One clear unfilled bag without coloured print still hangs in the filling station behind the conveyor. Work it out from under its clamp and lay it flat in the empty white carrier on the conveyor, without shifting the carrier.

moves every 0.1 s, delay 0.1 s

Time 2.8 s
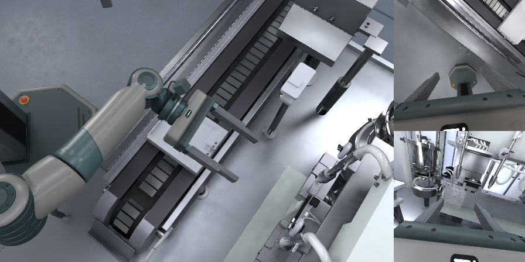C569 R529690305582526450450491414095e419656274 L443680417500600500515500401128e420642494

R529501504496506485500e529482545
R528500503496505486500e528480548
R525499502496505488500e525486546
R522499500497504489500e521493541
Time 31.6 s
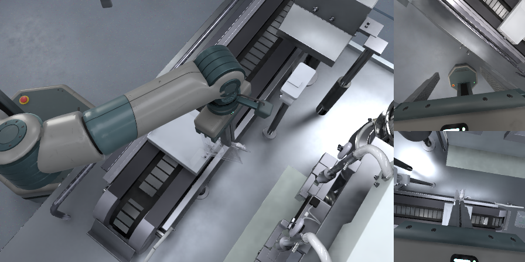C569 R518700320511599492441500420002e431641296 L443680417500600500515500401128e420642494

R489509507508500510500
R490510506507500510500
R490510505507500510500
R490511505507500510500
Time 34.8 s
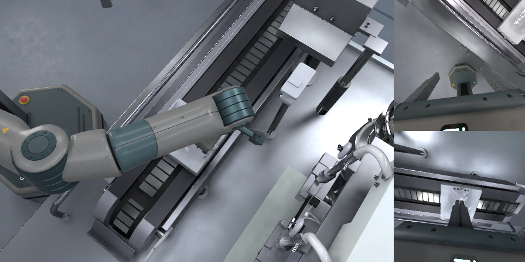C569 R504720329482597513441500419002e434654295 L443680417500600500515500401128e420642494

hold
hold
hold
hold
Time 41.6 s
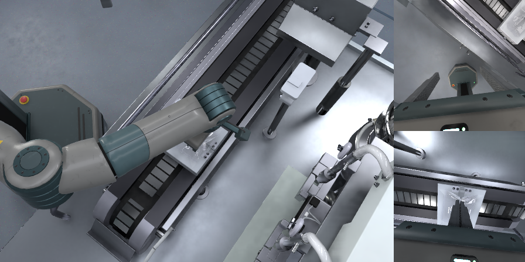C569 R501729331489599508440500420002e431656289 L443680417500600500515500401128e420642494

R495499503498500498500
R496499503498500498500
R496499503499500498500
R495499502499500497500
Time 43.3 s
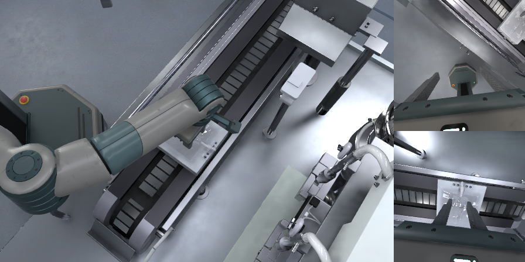C569 R498729333494600504440499420046e429654287 L443680417500600500515500401128e420642494

R498495502
R498494502499500499500
hold
hold
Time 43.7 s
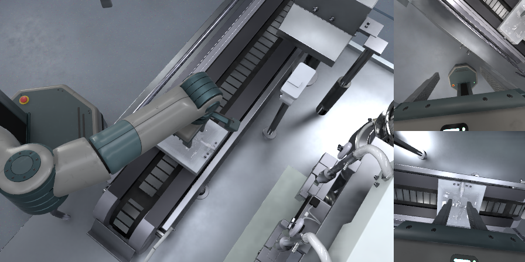C569 R498728333495600503440499420046e429653286 L443680417500600500515500401128e420642494

hold
R499498500
R501498500500500499500
R503497499500500498500
R505498498499500497500
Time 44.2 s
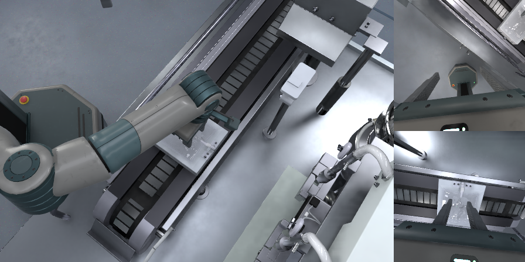C569 R498728333496600502440499420046e429653286 L443680417500600500515500401128e420642494

R505499497498500497500
R504500497498500496503
R502502498
R501503499499500498505
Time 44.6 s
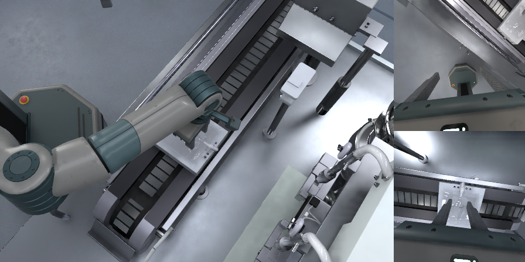C569 R501728332500600501441500420049e428653286 L443680417500600500515500401128e420642494

R499504500
R499504501500500500505
R499504501
R499504501500500500505
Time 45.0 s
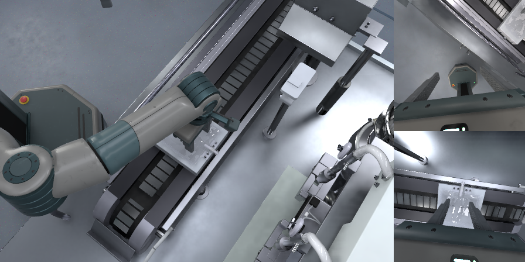C569 R501729331500600500441501420059e428654286 L443680417500600500515500401128e420642494

R499503501
R499503501500500500505
R499502501
R499501501
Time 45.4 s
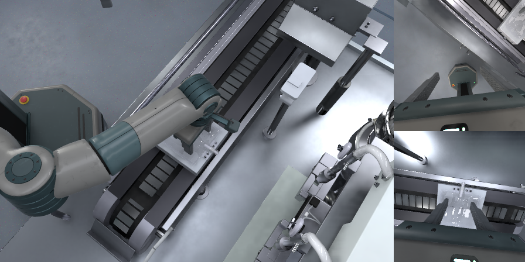C569 R501731331500600500440501420069e429655286 L443680417500600500515500401128e420642494

R499500501
hold
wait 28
R497499502499500500500
R495499502
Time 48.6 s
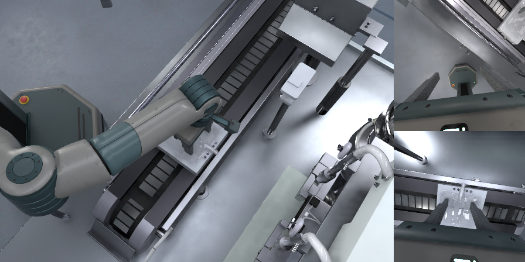C569 R501732331500600501440501420069e429655286 L443680417500600500515500401128e420642494

R495498502
R495498502
R495498502
R495499502
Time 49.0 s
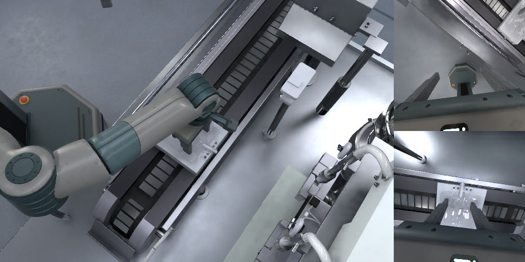C569 R500732332500600500440500420069e428655285 L443680417500600500515500401128e420642494

R495499502
R495499503
R495498503
R495498503
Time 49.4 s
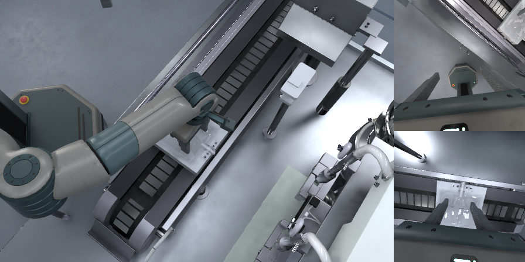C569 R499732332500600500441500420069e428655285 L443680417500600500515500401128e420642494

hold
hold
hold
R499496501
R499493501
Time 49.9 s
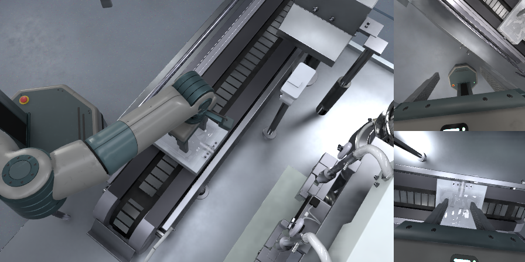C569 R498731333500600500441500420069e428654285 L443680417500600500515500401128e420642494

R499487501
R499483501e501490505
R499478501e501489505
R499475501500500500511
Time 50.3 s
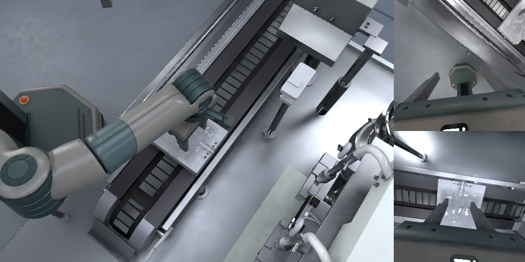C569 R498727333500600500441500420069e427651285 L443680417500600500515500401128e420642494

R498473500
R498471500500500500515
R496471501
R494471501500500500515
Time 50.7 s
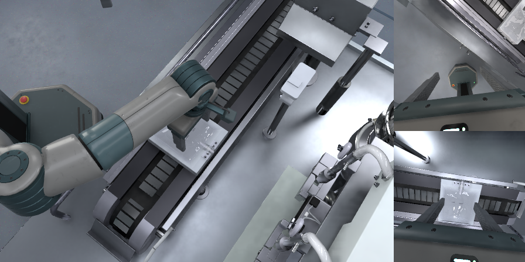C569 R498718333500600500440500420095e426648285 L443680417500600500515500401128e420642494

R491472499
R489472496500500500518
R486473495
R483474494
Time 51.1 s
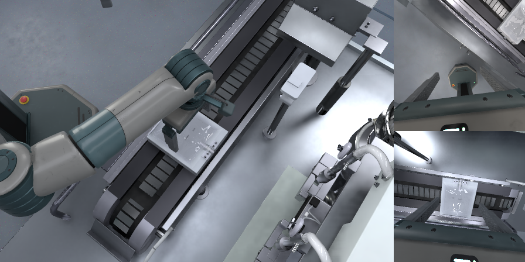C569 R495709332500600500441500420128e424644283 L443680417500600500515500401128e420642494

R481476493
R480476493e489490491
R479477492e488489491
R476477492
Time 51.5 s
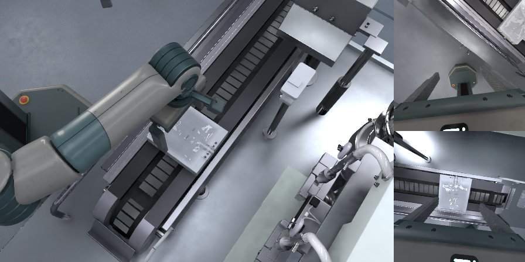C569 R490701329501600500440501420128e420641280 L443680417500600500515500401128e420642494

R473477491
R471478490
R469478489
R469478489
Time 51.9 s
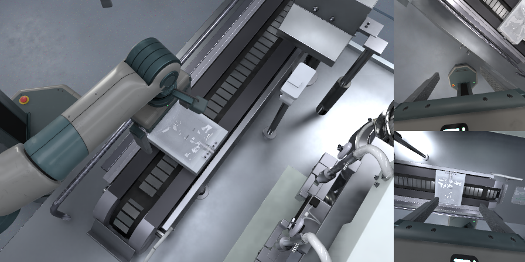C569 R480693325501600500441501420128e412638272 L443680417500600500515500401128e420642494

R477484492
hold
hold
hold
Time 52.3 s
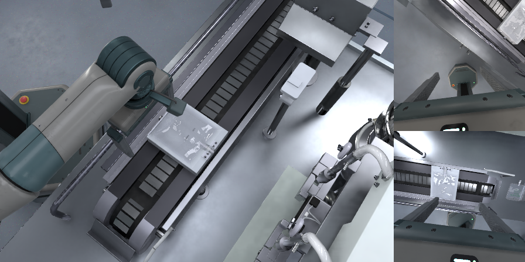C569 R473688323501600500441501420128e409637269 L443680417500600500515500401128e420642494

hold
hold
hold
hold
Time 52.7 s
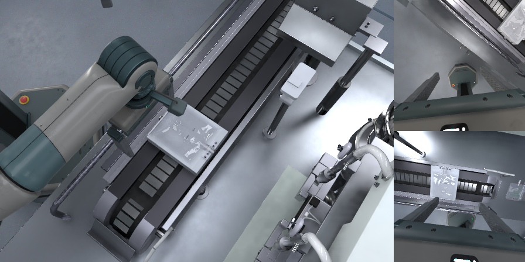C569 R474688323500600500441500420128e409637269 L443680417500600500515500401128e420642494

hold
hold
hold
hold
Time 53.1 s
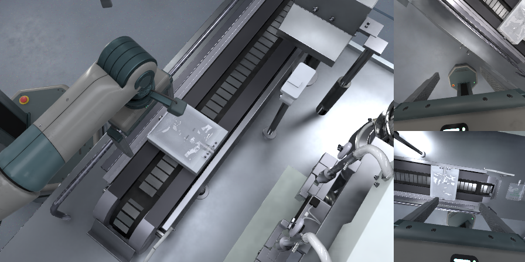C569 R474688323500600500440500420128e409637269 L443680417500600500515500401128e420642494

hold
hold
hold
hold
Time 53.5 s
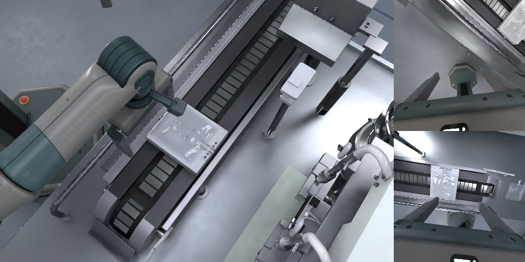C569 R474688323500600500441500420128e409637269 L443680417500600500515500401128e420642494

done
